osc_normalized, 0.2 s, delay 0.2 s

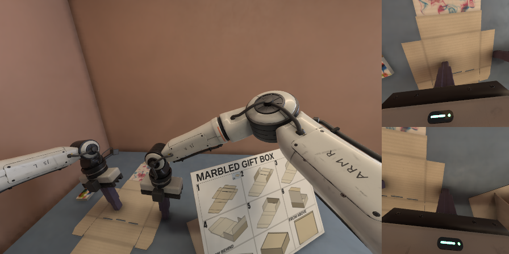R 482 -37 12, 0 0 -100, -45 -89 1, 0. L 571 138 15, -9 -19 -98, -45 -87 21, 0. Base. Camera 157 -29 492, 88 -29 -38, -31 -95 0

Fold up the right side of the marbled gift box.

[0.006, 0.019, 0.013, 0.000, 0.000, 0.000, 1.00, 0.000, 0.000, 0.000, 0.000, 0.000, 0.000, 0.99, 0.000, 0.000, 0.000]
